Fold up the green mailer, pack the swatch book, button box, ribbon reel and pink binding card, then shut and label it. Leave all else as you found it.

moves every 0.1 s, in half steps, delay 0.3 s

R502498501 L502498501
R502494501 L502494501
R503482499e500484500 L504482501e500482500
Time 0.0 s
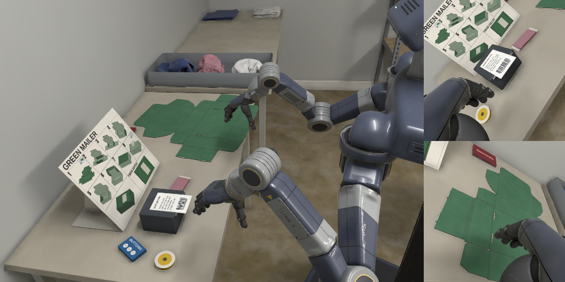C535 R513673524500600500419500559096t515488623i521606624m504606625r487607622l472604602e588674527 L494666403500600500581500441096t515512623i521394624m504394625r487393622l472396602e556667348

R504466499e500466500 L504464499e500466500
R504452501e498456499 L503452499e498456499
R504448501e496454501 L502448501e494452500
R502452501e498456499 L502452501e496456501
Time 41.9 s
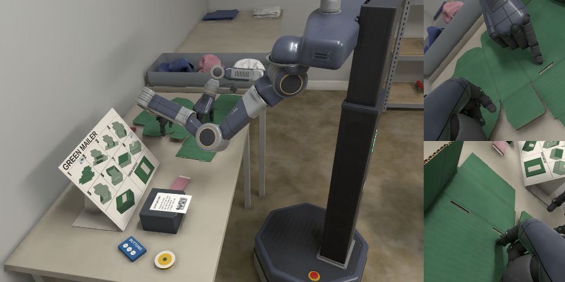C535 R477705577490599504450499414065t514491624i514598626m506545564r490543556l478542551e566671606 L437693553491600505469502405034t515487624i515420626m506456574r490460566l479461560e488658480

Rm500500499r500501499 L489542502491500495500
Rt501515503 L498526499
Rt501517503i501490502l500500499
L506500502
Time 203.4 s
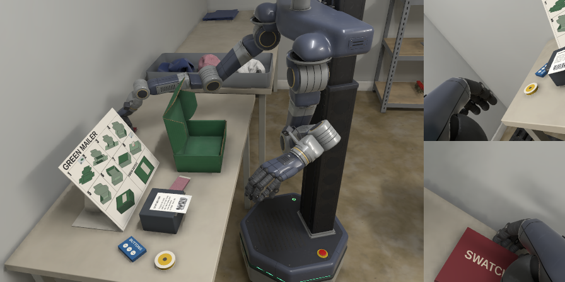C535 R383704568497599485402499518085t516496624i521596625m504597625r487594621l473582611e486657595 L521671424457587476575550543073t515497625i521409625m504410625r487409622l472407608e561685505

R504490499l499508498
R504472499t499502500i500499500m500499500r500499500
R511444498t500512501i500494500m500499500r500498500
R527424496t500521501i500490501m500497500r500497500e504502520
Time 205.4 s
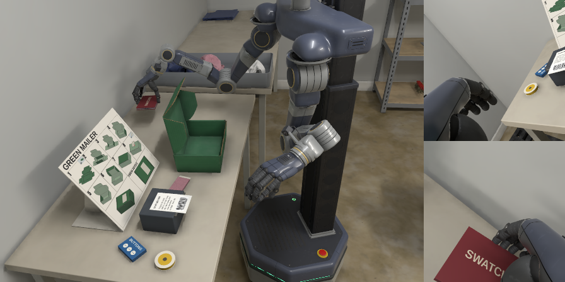C535 R413679596500599485400500504080t516499624i521593625m504593625r488593622l473589609e504670614 L520671424457587476575549543073t515497625i521409625m504410625r487409622l472407608e561685505

B485517475
R508494496 B476528460
B469536449
B464541442
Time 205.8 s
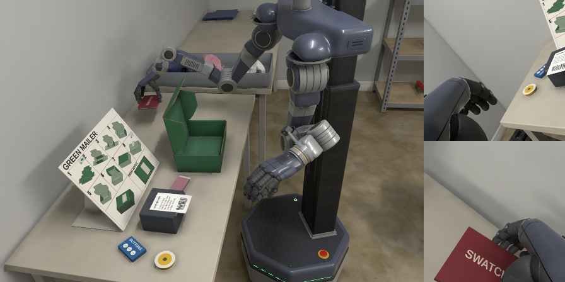C535 R418679600500599485400501508080t516499624i521593625m504593625r488593622l473589609e510670614 L519670424456587478577549540073t515497625i521409625m504410625r487409622l472407608e563685503

Rt499524500 B463544438
B463544439
B466540443
B471533452
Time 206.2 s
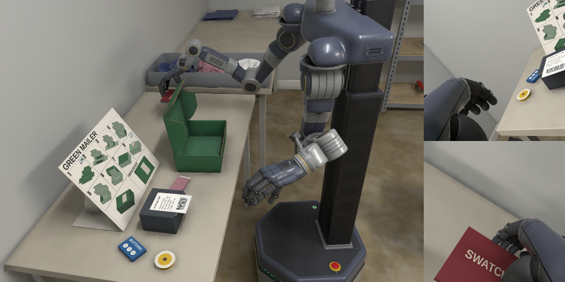C535 R449678609496599485403500525080t516499624i521593625m504593625r488593622l473589609e541670608 L518670419452587486583550526073t515497625i521409625m504410625r487409622l472407608e574685489

B479525463
B487515478
R498504506500500500500
R498504506
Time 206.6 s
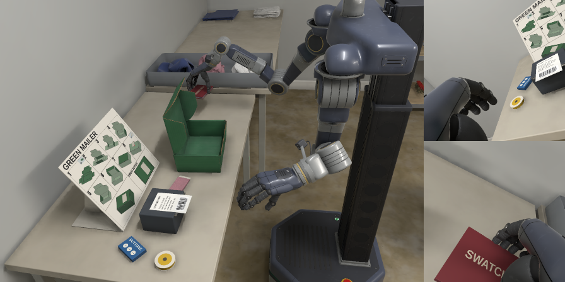C535 R477678614494599486408500540080t516499624i521593625m504593625r488594622l473589609e566670599 L515671415451587494586550513073t515497625i521409625m504410625r487409622l472407608e581685477

hold
hold
hold
hold
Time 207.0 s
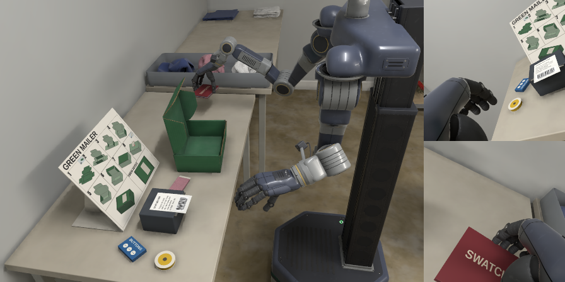C535 R477679615494599486409500541080t516499624i521593625m504593625r488594622l473589609e569670598 L514671416451587494586549512073t515497625i521409625m504410625r487409622l472407608e581685476

hold
hold
hold
hold
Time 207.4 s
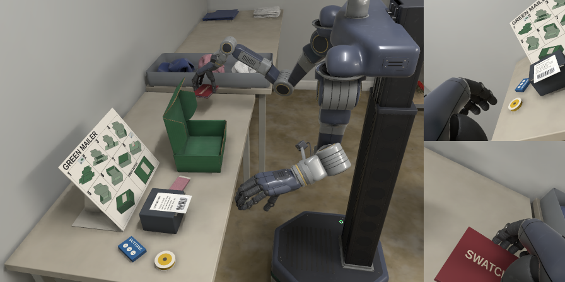C535 R477678614494599486409500540080t516499624i521593625m504593625r488594622l473589609e569670598 L514671415451587494586550513073t515497625i521409625m504410625r487409622l472407608e581685476

R527492463502490501500 L458504494504492493500t500501500i500498500m500498500r500498500l500499499
R554488427503478499500 L410510491506482487500
R560488417503474499500 L396512495507478485500t500501500i500499500
R557488418503476499500 L397510499507478485500l500499500
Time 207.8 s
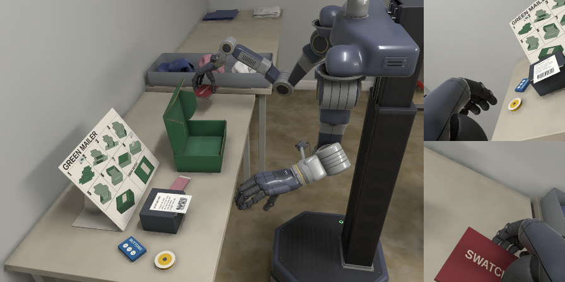C535 R479678612494599486407500538080t516499624i521593625m504594625r488594622l473589609e570671597 L510671415453588494587547515074t515498625i521409625m504409625r487409622l472407608e582686473

R553492417501478498500 L397510499507478485500
R549496411501482498500 L399510500506478487500
R539498403501486498500 L399510498504480487500
R527500400500490500500 L400510496504480487500
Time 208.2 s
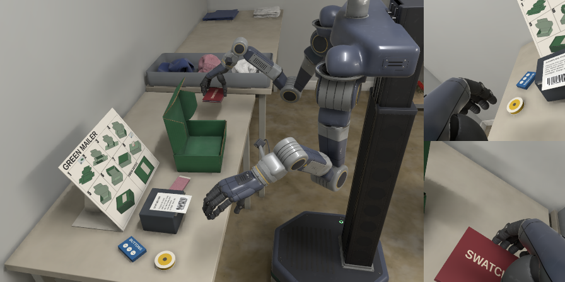C535 R492676593497599488402499520080t516499624i521593625m504594625r488594622l473589609e576677591 L488674414466594493588535532076t515499624i521408625m504408625r487407622l472405607e577687455

R515502398 L398510495507478485500e410466428
R507500399 L398508497507478485500e405456436
R493498401e471494492 L396504497506478487500
R482498403 L395502498506478487500
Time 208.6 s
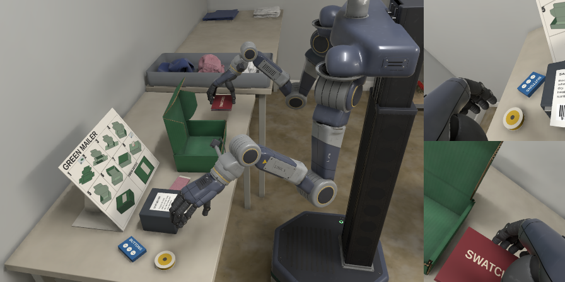C535 R498676571498599488401499513080t516499624i521593625m504594625r488594622l473589609e579681584 L465677413478597493585523547076t515499624i521408625m504408625r487407622l472406607e559682437

R474500409498500499500 L394504496507478485500
R469504409m501492500r499496500 L393508491507478485500
R467502417 L403508493506480487500
R466498425 L415504497506482489500
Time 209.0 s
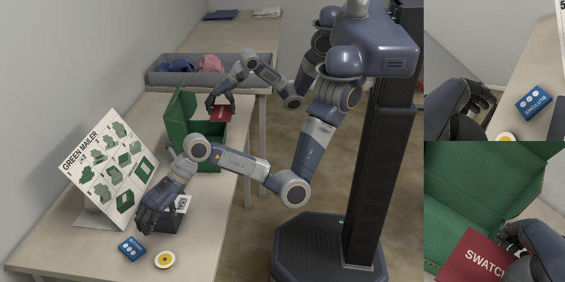C535 R494676549498599488401500513080t516499624i521593625m504594625r488594622l473589609e570679582 L442679412491599496578510562076t515499624i521408625m504408625r487407622l472406607e536669430

R454502436 L441500501504488493500
R433512448 L476498502501494498500
R440512465 L497498501
R473504485
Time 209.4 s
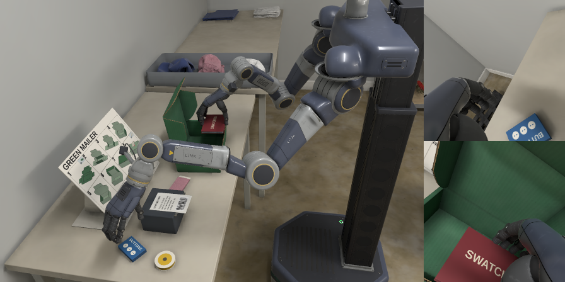C535 R485677532499599488401500513080t516499624i521593625m505594625r487593621l473589609e559674577 L423681411500600500570500571076t515499624i521408625m504408625r487407622l472406607e518652432

R496500499
hold
hold
hold
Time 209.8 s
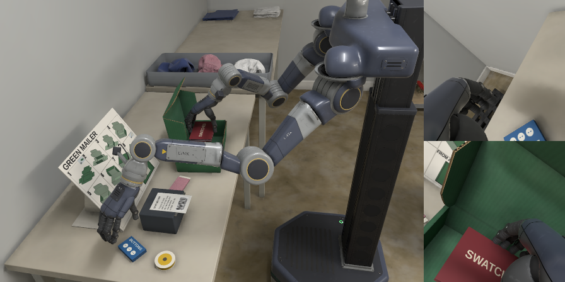C535 R476679527498599488401500513080t516499624i521593625m505594625r487593621l473589609e553670574 L423681411500600500569500572076t515499624i521408625m504408625r487407622l472406607e518651433

hold
R503498503 L504496501
hold
R503498503
hold
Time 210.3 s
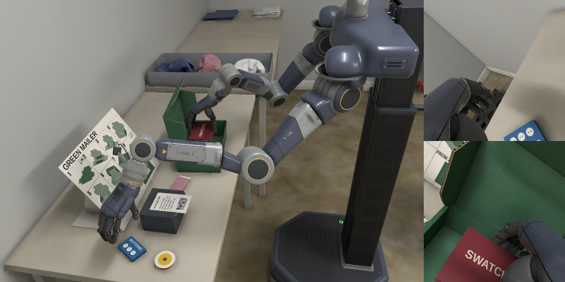C535 R476679527498599487401500513080t516499624i521593625m505594625r487593621l473589609e554671574 L423681411500600500569500572076t515499624i521408625m504408625r487407622l472406607e518651433

hold
R488526504e504500508 L502530501
R478556508 L504562501
R485566506 L503568503
R500566500500498500500 L501556504
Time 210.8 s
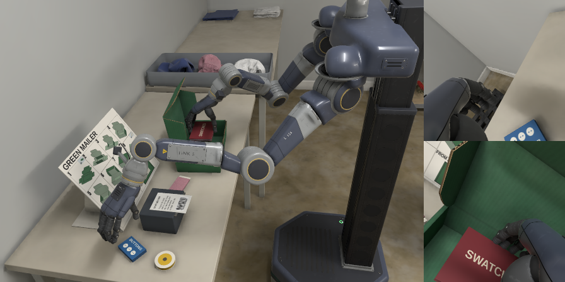C535 R475681527498599487401500513080t516499624i521593625m505594625r487593621l473589609e554671575 L423683411500600499570500572076t515499624i521408625m504408625r487407622l472406607e518652433

R506564500 L501552503
R504558501 L502546501
R501542503 L504538501
R501528503 L504528501
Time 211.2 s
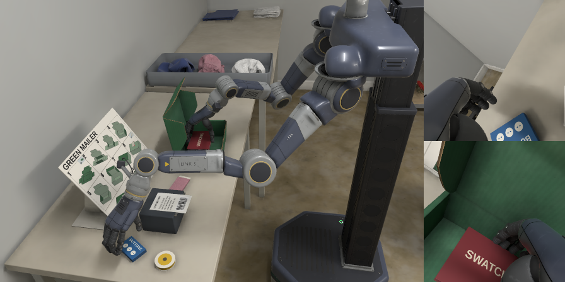C535 R474697528499599488401500512080t516499624i521593625m505594625r487593621l473589609e560675575 L423698411500600500569500572076t515499624i521408625m504408625r487407622l472406607e520656435

L504514501
R502502501
hold
hold
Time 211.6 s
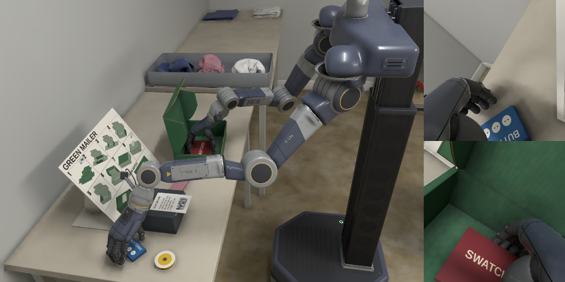C535 R473703528498599488401500512080t516499624i521593625m505594625r487593621l473589609e563677574 L423704411500600500570500572076t515499624i521408625m504408625r487407622l472406607e521657435

Rt499518501i499490501m500494500r501497500 Lt500496500i500505500m500504500r500504500l500502501
Rt500506501i500497501m500498500r500499500 Lm500505500r500505500
Rt500499500i500501500m500501500r500501500l500501500 Lt500496500i500505500m500505500r500505500l500503501
Rt500498500i500502500m500502500r500502500 Lt500496500i500505500m500505500r500505500l500504501
Rt500498500i500503500m500504500r500504500l500503499 Lt500496500i500505500m500505500r500505500l500505501
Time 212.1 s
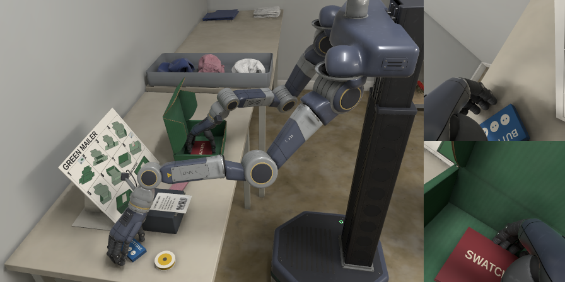C535 R473703528498599488401500512081t515498624i521594626m504594625r487594621l473589609e563677574 L423704411500600500569500572068t515495624i521412625m504412625r487411622l473408608e521657435

Rt500497500i500504500m500505500r500505500l500504499 Lt500496500i500505500m500505500r500505500l500506500
Rt500495500i500506500m500510500r500507500l500511495 Lt500496500i500505500m500505500r500505500l500505500
Rm500510500r500506500 Lt500496500i500505500m500505500r500505500l500505500
Ri500503500m500508500 Lt500496500i500505500m500505500r500505500l500505500
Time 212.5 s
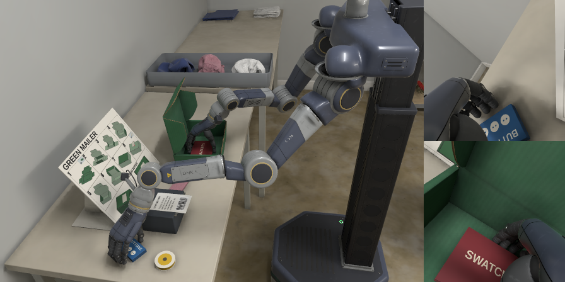C535 R473703528498599488401500512090t515494624i521599626m504598625r487599621l472594608e563677574 L423704411500600500569500572058t515491624i521418625m504418625r487417622l473415609e521657435

Rl499505498 Lt500496500i500505500m500505500r500505500l500505500
Rm499502500 Lt500496500i500505500m500505500r500505500l500505500
Rm499500500 Lt500501500i500501500m500505500r500505500l500505500
Rm499499500 Lt500495500i500502500m500500499r500505500l500505500
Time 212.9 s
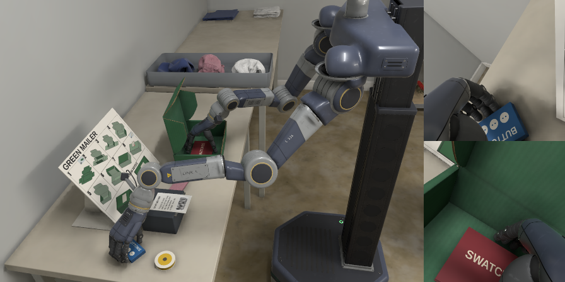C535 R473703528498599488401500512096t515491624i521601626m504607625r487604621l473601604e563677574 L423704411500600500569500572048t515487625i521424625m504424625r487424622l473422609e521657435

Rm500498500 Lt500485498i500505499m500501499r500501500
Lt501476496i500510498m500503499r500502499
Rm500497500 Lt501477496m500504499r501503499
Lt501477496i500513498m500507499l500502500
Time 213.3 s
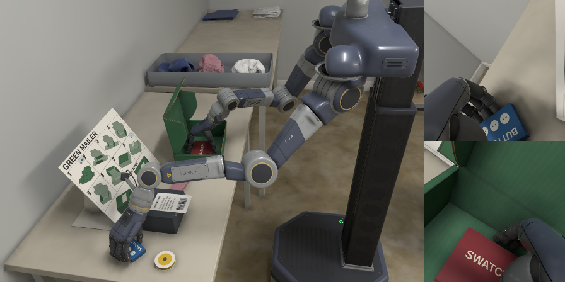C535 R473703528498599488401500512096t515491624i521601626m504606625r487604621l472603603e563677574 L423704411500600500569500572046t516486624i521425625m504425625r487426622l473427609e521657435

Rm500497500 Lt500478496
Lr500503499
Lt500477496
hold
R502496501m500498501 L501494503
R501474503 L501480503
R501446503m500500501 L501458503
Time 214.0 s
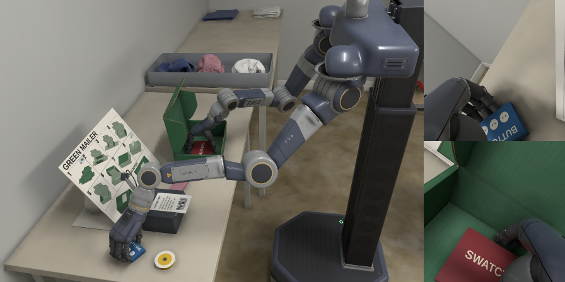C535 R473703528498599488401500512096t515491624i521601626m504603625r487604621l472603603e563677574 L423704411500600500569500572045t516485624i521425626m504425625r487426621l473429609e521657435

R505418504m500501500 L501430503
R511402506e461472510 L501408503e485474487
R534414511e478482514 L504400506500502500500e486472485
R558436522e506500515 L512404515500504500500
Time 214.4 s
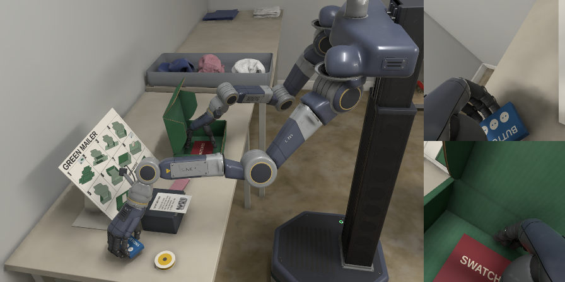C535 R473693528498599487401500512096t515491624i521601626m504603626r487604621l472603603e559674575 L422696412500600499569501572045t516485624i521425626m504425625r487426621l473429609e520655435

R569460538501498503500 L531424534500508500500
R573476554504496506500 L550444553500512500500
R562488574506494508500 L562464567501516498500
R550494589507492511500 L569474576501518498500
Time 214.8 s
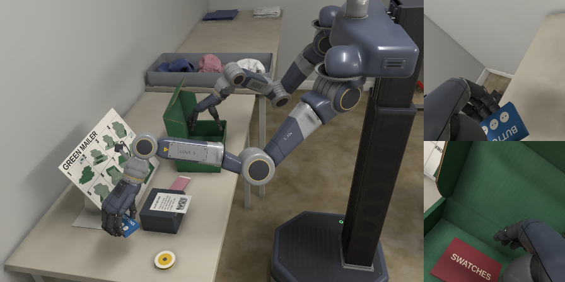C535 R484678533497599488401498512096t515491624i521601626m504603626r487604621l472603603e560674578 L425676415499600499572501570045t516485624i521425626m504425625r487426621l473429609e519653432

R543498592508492513500 L571478577501520498500
R541496592510492514500 L572478575501520498500
R540496596510492514500 L572478575501518498500t499477495i499513497e522526510
R534496598508492513500 L571478577501518498500e518520510
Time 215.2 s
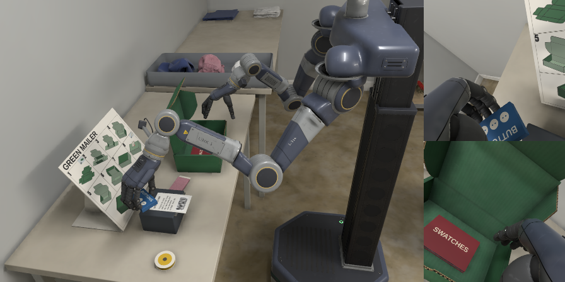C535 R495676551489599492401489506096t515491624i521601626m504603626r487604621l472603603e577681580 L440669431499600499580501559045t516485624i521425626m504425625r487426621l473429609e526662434

R526492599510490514500 L569484578501520498500e516520514
R516488596510490514500 L566494579501520498500
R509492560505494510500 L566508579501518498500
R504498520 L569518578501518498500
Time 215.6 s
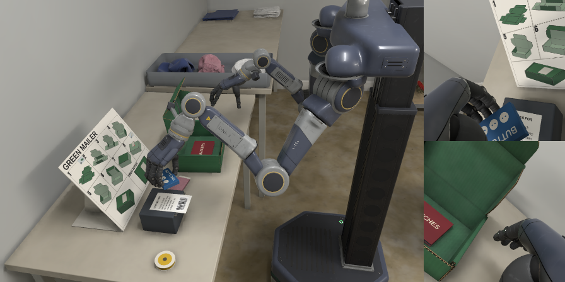C535 R502674573478598498403478498096t515491624i521601626m504603626r487604621l472603603e592685575 L455664448499600499588501547045t515485624i521426625m504425625r487425621l473429609e530667437

R502500501 L569524576501520498500
L569528576500520500500
L569526578500518500500
L566524579501518498500e530520518
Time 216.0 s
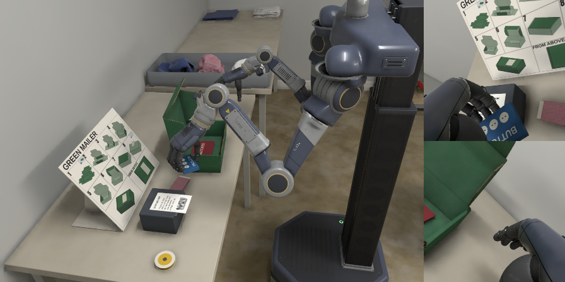C535 R502673581474596500404474495096t515491624i521601626m504603626r487604621l472603603e594686575 L472668467499600499595501532045t515485624i521426625m504425625r487425621l473429609e537674442

L562520580501518498500e521514518
L555516582501518498500e512510521
L536514588500520500500e494502523
L517512592500520500500e479494525
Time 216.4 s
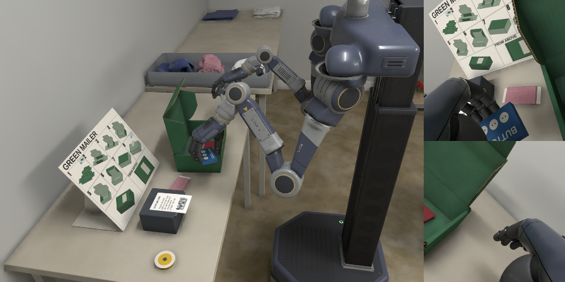C535 R502673581474596500404474495096t515491624i521601626m504603626r487604621l472603603e594686575 L486674485499600499598501519045t515485624i521426625m504425625r487425621l473429609e544679447

L507506597503520499500e464484530
L500500599503520499500
L493500601500520500500
L487502601500518500500
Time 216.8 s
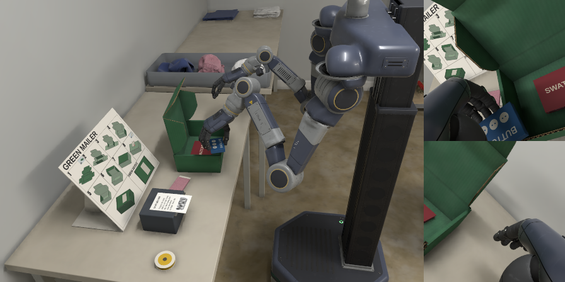C535 R502673581474596500404474495096t515491624i521601626m504603626r487604621l472603603e594686575 L489676506500600500600500503045t515485624i521426625m504425625r487425621l473429609e540678453

L477506594502516501500
L466512583502512501500
L448520573502506501500
L437524563
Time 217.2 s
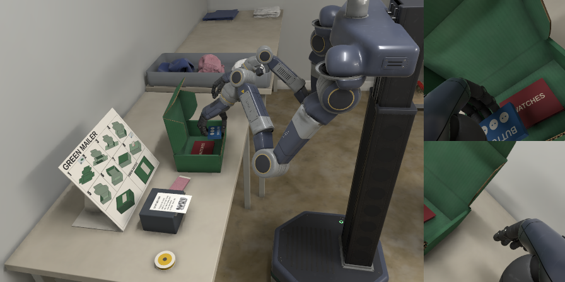C535 R502673581474596500404474495096t515491624i521601626m504603626r487604621l472603603e594686575 L485677528500600499600500490045t515485624i521426625m504425625r487425621l473429609e531672463

L456516536
hold
hold
hold
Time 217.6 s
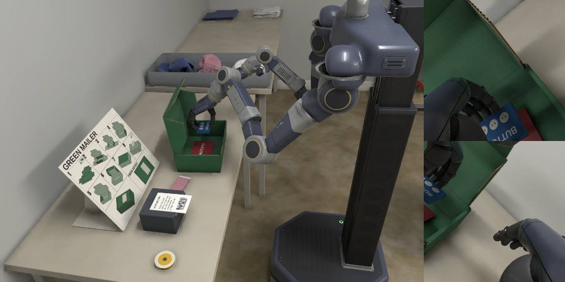C535 R502674581474596500404474495096t515491624i521601626m504603626r487604621l472603603e594686575 L475681540500600499599500488045t515485624i521426625m504425625r487425621l473429609e526666471

hold
L499500497
R501500498
hold
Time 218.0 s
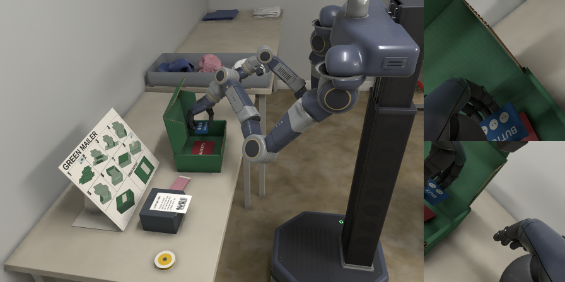C535 R503673581474596500404474495096t515491624i521601626m504603626r487604621l472603603e594686575 L475681539500600500599500488045t515485624i521426625m504425625r487425621l473429609e526666471

R501498496
Lt501477496r500502500
hold
hold
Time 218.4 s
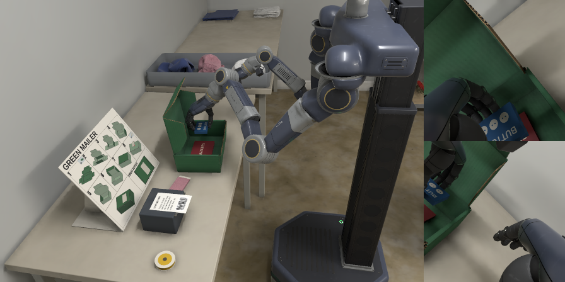C535 R502673581474596500404474495096t515491624i521601626m504603626r487604621l472603603e594686575 L475681539500600500599500489045t515485624i521426625m504425625r487425621l473429609e526666471

L500536500e508508490
L499572502e518520485
L502574501
L504560499
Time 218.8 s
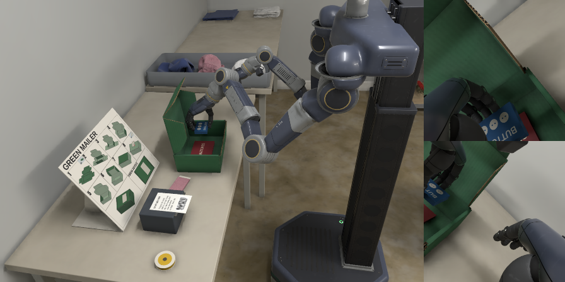C535 R502673581474596500404474495096t515491624i521601626m504603626r487604621l472603603e594686575 L475685539500600500599500488045t515485624i521426625m504425625r487425622l473429609e527667470

L504542499
L503526499
L501512498
hold
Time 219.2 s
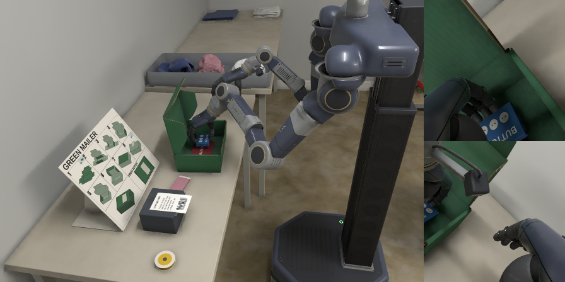C535 R502673581474596500404474495096t515491624i521601626m504603626r487604621l472603603e594686575 L475699540500600500599500489045t515485624i521426625m504425625r487425622l473429609e532672468

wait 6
Lt501488499i500507499m500504499r500501500
Lt499500500i500501500m500501500r500501500
Lt500501500i500498500m500498500r500498500l500498500
Lt500502500i500497500m500497500r500497500l500497500
Lt500503500i500496500m500496500r500495500l500495500
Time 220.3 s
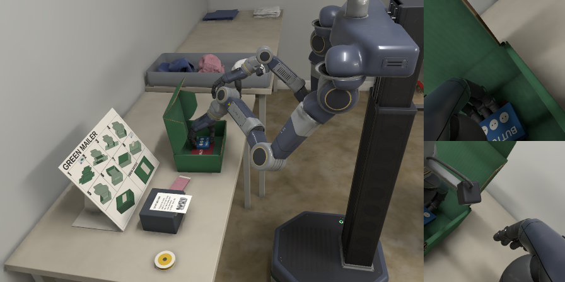C535 R502673581474596500404474495096t515491624i521601626m504603626r487604621l472603603e594686575 L475700540500600500599500489047t514487625i521425625m504425625r487425622l473429609e532672467

Lt500506500i500492500m500492500r500491500l500488500
Lt500513500i500485500m500485500r500484500l500480498
Lt500513500i500484500m500484500r500484500l499481497
hold
